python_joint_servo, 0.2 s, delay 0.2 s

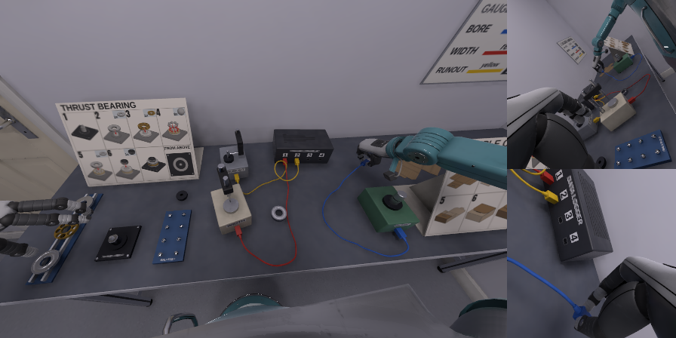R joints 53 83 -64 106 48 -39 15, 494 -481 95, 16 -34 -93, 94 33 4, 3, tips 15 34 124, 16 58 125, 7 45 62. L joints -2 47 41 122 112 -98 -46, 311 338 219, 12 -32 -94, -32 88 -34, 96, tips 15 12 123, 21 -106 124, 4 -106 125. Torso joints 337. Base. Camera 135 -12 540, 65 -10 -75, -16 -99 0
right.servo_j([0.925, 1.454, -1.122, 1.842, 0.845, -0.679, 0.265])
right.gripper.move(0.003)
right.move_thumb(0.015, 0.034, 0.124)
right.move_index(0.016, 0.058, 0.125)
right.move_middle(0.007, 0.045, 0.062)
left.servo_j([-0.043, 0.818, 0.713, 2.123, 1.950, -1.718, -0.794])
left.gripper.move(0.096)
left.move_thumb(0.015, 0.012, 0.123)
left.move_index(0.021, -0.106, 0.124)
left.move_middle(0.004, -0.106, 0.125)
torso.move(0.337)
base.move(0.000, 0.000, 0.000)

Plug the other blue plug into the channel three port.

right.servo_j([0.951, 1.419, -1.140, 1.802, 1.162, -0.562, -0.221])
right.gripper.move(0.000)
right.move_thumb(0.018, 0.060, 0.112)
right.move_index(0.021, 0.030, 0.111)
